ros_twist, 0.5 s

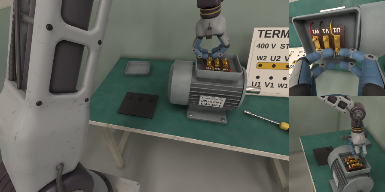R 853 -302 232, 6 -20 -98, 6 98 -19, 12, tips 19 -14 131, 18 13 130, -18 14 131, -18 -13 130. Base. Camera 275 -214 535, 70 23 -68, 25 -96 -7

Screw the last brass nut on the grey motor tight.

twist: {linear: {x: -0.007, y: 0.024, z: -0.003}, angular: {x: 0.21, y: 0.02, z: 1.33}}
gripper: {position: 0.012}
thumb: {thumb_x: 0.000, thumb_y: 0.000, thumb_z: 0.000}
index: {index_x: 0.000, index_y: 0.000, index_z: 0.000}
middle: {middle_x: 0.000, middle_y: 0.000, middle_z: 0.000}
ring: {ring_x: 0.000, ring_y: 0.000, ring_z: 0.000}
cmd_vel: {linear: {x: 0.000, y: 0.000}, angular: {z: 0.000}}
